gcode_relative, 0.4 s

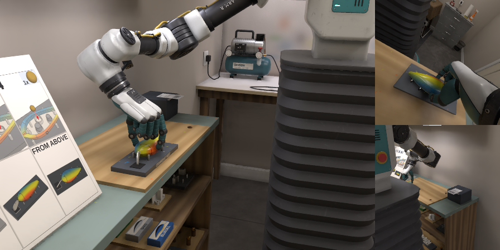R 349 -453 50, -13 2 -99, 12 99 0, 29, tips 16 16 124, 16 75 125, 7 45 62, -10 43 56, -22 42 51. Base. Camera 1162 -167 352, -93 -22 -28, -24 97 3

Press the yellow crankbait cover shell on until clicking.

G91 G1 X0.0 Y0.0 Z0.0 A0.0 B0.0 C0.0 S34.0
M100 (thumb) -1.5 -19.5 2.1
M100 (index) -1.8 19.7 3.0
